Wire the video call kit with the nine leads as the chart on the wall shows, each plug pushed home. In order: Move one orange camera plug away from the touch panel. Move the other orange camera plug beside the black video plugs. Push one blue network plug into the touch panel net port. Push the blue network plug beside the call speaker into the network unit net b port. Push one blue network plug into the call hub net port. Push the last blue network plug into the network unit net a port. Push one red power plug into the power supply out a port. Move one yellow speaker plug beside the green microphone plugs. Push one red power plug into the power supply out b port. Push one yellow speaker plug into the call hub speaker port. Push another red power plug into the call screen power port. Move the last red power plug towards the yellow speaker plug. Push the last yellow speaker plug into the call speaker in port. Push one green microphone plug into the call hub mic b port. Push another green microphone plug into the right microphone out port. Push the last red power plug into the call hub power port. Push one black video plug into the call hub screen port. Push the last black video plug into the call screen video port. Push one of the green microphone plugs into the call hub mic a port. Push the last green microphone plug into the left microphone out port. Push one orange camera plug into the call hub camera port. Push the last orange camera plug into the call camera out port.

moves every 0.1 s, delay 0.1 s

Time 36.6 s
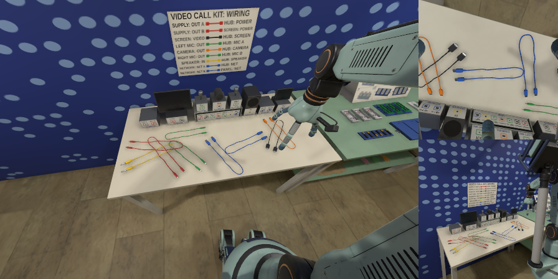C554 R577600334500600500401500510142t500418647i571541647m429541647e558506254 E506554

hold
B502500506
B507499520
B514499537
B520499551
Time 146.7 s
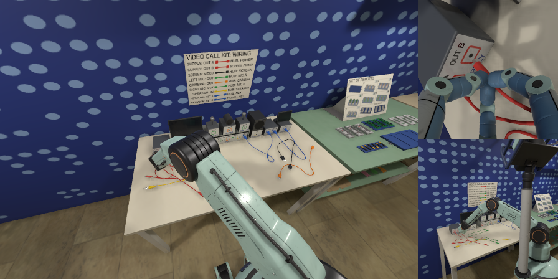C544 R433669392481570569518572433000t500492645i508503642m493503642e492565307 E486544

hold
R501502502497498499500
R500502505494497499500
R499500505
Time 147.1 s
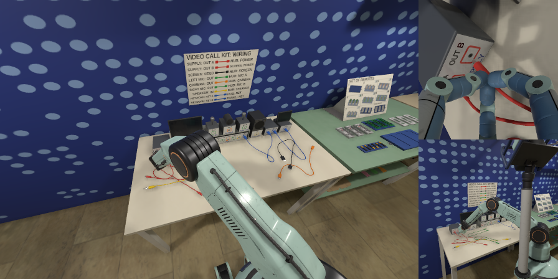C544 R433669392481571568520571432000t500492645i508503642m493503642e493566307 E486544

R499499504
R499500504
R499500504
R499500504
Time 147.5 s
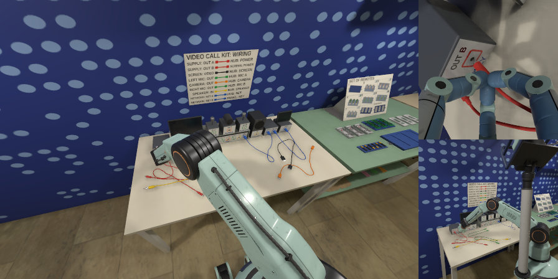C544 R433669394480573565521568430000t500492645i508503642m493503642e493567308 E486544

R499500504
hold
hold
hold
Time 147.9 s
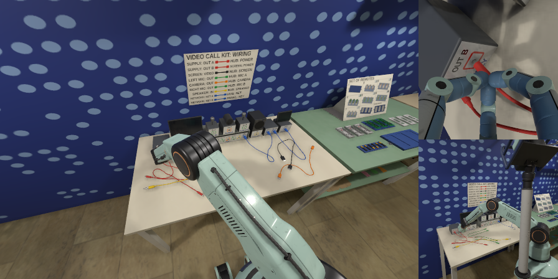C544 R432669395480573565521568430000t500493645i508504643m493504643e493567309 E486544

R501500502504500500500
R500501501507500501500
R499500501508500502500
R500500501510500503500
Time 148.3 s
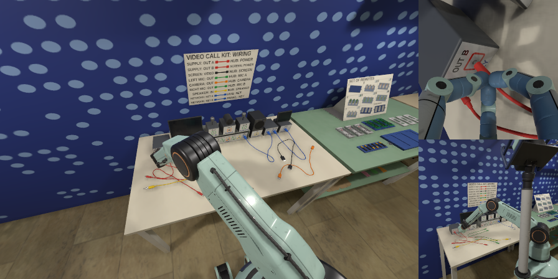C544 R432669395479569569520572434000t500493645i508505643m493504643e493567309 E486544

R500501501513500504500
R499501500516500504500t500497502
R499501501518500505500
R498501502517500505500
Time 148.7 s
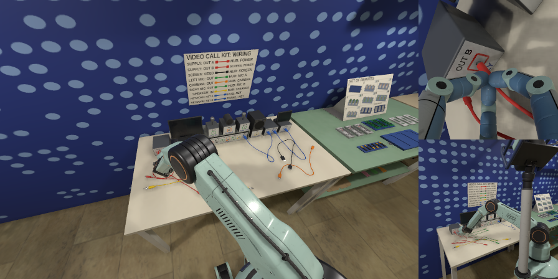C544 R433670395476553582516585450001t500492646i508504643m493504643e491569308 E486544

R498499504511499503500
R498499507
R497498511502500501500
R496499513
